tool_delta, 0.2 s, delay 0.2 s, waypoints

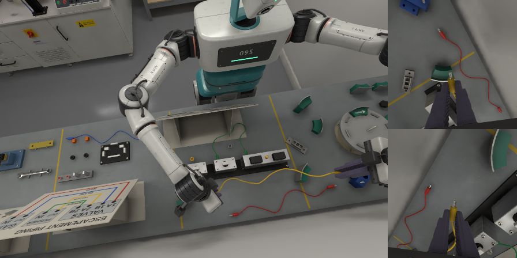R 40 755 34, 33 94 -1, -56 21 80, 11. L 469 678 96, -19 98 -7, -24 -12 -96, 11. Base. Camera 894, -6 93 37, 100 6 0

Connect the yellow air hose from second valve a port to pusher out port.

R470539468499480472489 L442478446500492523489 B500500500
